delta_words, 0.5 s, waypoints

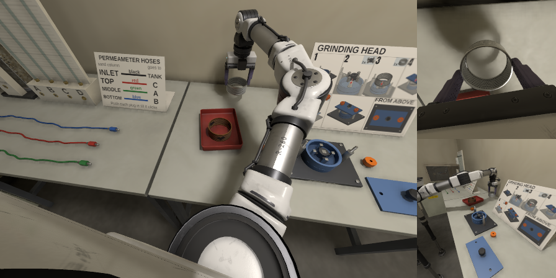R 129 403 644, 0 100 0, 100 0 3, 89. Base. Camera 490, 0 78 62, 100 0 0

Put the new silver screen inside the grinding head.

R right 16 up 66 near 29 ccw 13 close 10 B500500500
